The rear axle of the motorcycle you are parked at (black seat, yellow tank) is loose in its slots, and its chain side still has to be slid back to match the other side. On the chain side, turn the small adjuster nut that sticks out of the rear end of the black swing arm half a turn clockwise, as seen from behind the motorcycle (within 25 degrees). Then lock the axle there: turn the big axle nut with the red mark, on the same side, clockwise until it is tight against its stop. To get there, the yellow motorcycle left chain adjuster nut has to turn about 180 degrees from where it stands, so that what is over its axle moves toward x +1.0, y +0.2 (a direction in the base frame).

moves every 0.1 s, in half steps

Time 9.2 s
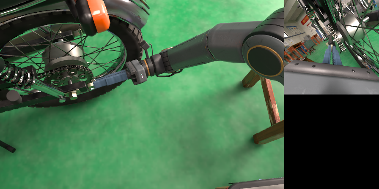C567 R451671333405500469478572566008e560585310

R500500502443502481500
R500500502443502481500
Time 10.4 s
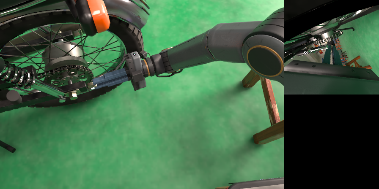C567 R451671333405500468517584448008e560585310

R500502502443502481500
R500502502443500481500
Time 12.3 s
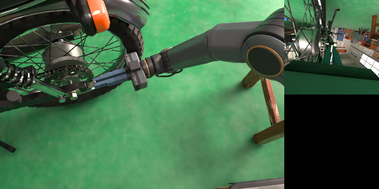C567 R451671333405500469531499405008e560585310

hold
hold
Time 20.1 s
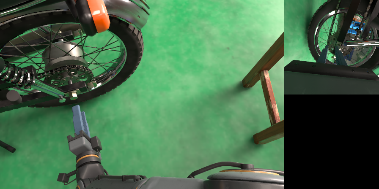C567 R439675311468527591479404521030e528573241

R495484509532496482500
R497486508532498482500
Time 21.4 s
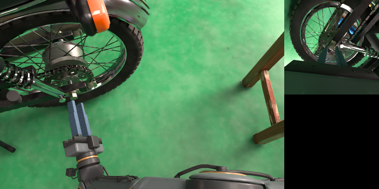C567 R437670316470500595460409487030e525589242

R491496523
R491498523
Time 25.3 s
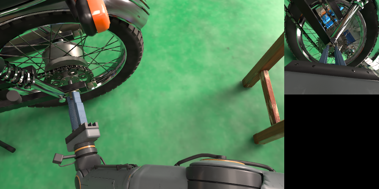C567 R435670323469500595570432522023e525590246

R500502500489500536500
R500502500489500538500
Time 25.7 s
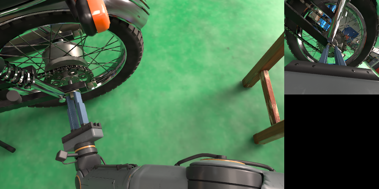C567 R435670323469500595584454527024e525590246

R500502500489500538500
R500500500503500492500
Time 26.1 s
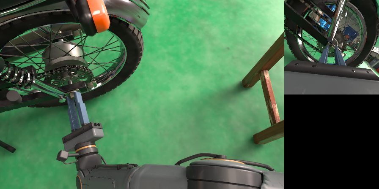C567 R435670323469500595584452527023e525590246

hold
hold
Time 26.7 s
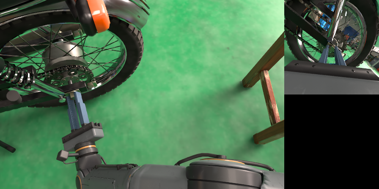C567 R435670323469500595584454527024e525590246

R500500500500500500500
hold
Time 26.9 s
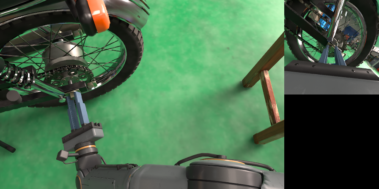C567 R435670323469500595584453527024e525590246

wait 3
R500500500500500502515
R500500500500500502511
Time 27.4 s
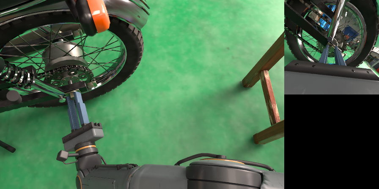C567 R435670323469500595584452527024e525590246

hold
hold
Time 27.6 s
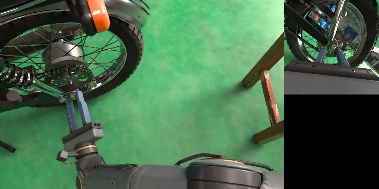C567 R435670323469500595584453527039e525590246

R501500496
R504498487
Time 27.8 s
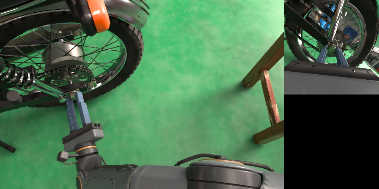C567 R435670322469500595584453527035e525590246

R509498475
R513498458
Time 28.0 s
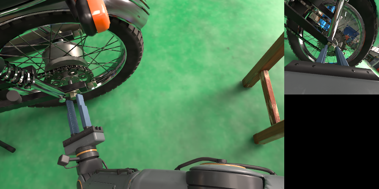C567 R436670319469500595584453527035e525589244

R517500445500500500511
R522500435
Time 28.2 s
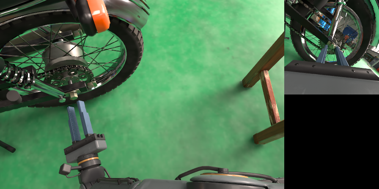C567 R438670312469500595584453528035e525587241

R525502428500500500535
R525500428
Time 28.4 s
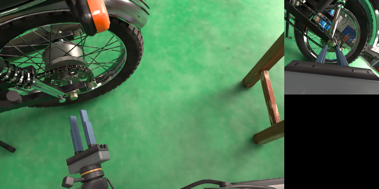C567 R441670304468500595584453528047e525585236

R522500435500502500540
R516498452500502500522
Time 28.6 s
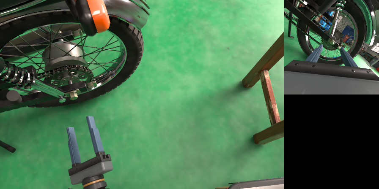C567 R443670297469500595584453528080e525583232

R510498468
R506500485
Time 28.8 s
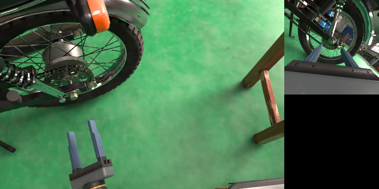C567 R444670295469500595584453527080e525583229

hold
hold
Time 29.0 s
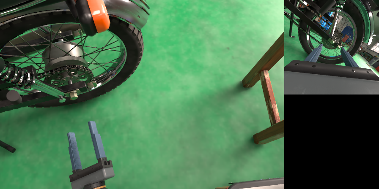C567 R444670295469500595584453527080e525583229

hold
hold
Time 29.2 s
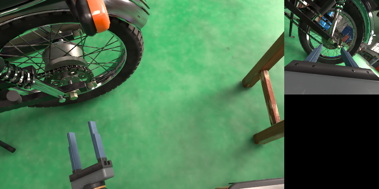C567 R444670295469500595584453527080e525583229

hold
hold
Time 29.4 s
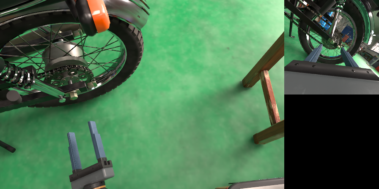C567 R444670295469500595584453527080e525583229

hold
hold
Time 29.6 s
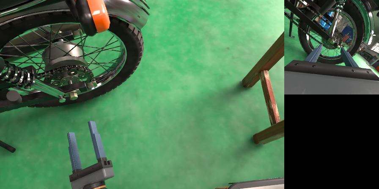C567 R444670295469500595584453527080e525583229

done
